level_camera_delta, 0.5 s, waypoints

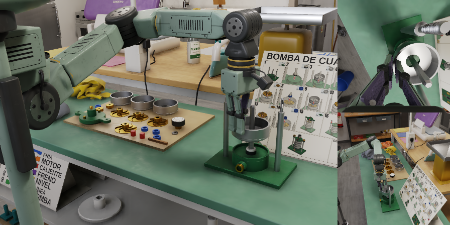R 161 358 828, 0 100 0, 78 0 62, 4. Base. Camera 495, -1 36 93, 100 4 0

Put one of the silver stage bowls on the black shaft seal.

R500523501500500500496
